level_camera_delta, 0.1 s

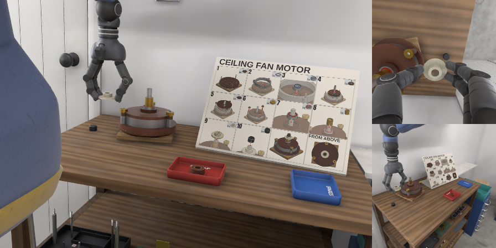R -236 226 1127, 0 100 1, -97 0 24, 48, tips 0 -35 176, 15 35 178, -15 36 178. Base. Camera 350, 2 26 96, 100 -7 0

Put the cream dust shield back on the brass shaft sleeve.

R534460498499500500485t500511497i500490498m500490498 B500500500
